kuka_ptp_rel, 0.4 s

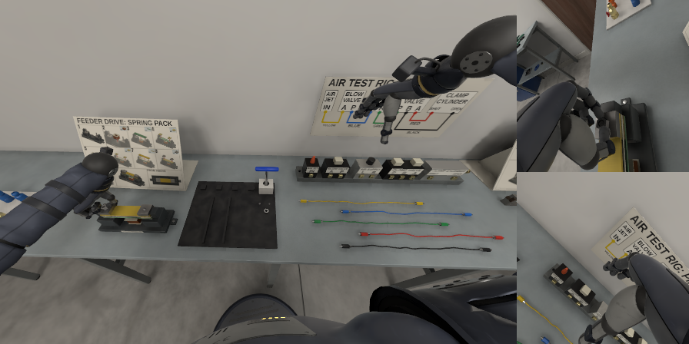R joints 3 111 11 117 95 -60 34, 468 -380 357, 0 0 -100, 100 0 0, 96, tips 15 -12 123, 21 106 124, 4 106 125, -13 107 122, -28 104 102. L joints 51 54 -56 89 37 -112 123, 517 454 88, 1 0 -100, 18 -98 0, 5, tips 18 -31 106, 18 -60 107, 7 -43 73, -10 -40 65, -21 -39 58. Torso joints 767. Base. Camera 127 -14 621, 65 -12 -75, -18 -98 0

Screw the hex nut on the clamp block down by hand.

R: PTP_REL {A1 -0.07, A2 0.14, A3 0.13, A4 0.00, A5 0.10, A6 -0.01, A7 0.05}
L: PTP_REL {A1 -1.12, A2 5.42, A3 -2.20, A4 6.80, A5 -1.17, A6 9.09, A7 -10.40}
L: GRIP(0.0)
L: SET_thumb({thumb_x 0.0, thumb_y -1.3, thumb_z -0.5})
L: SET_index({index_x 0.3, index_y 2.4, index_z 0.1})
L: SET_middle({middle_x 0.1, middle_y -0.1, middle_z -2.7})
L: SET_ring({ring_x 0.0, ring_y 0.0, ring_z -2.5})
L: SET_little({little_x 0.3, little_y -0.6, little_z -2.4})
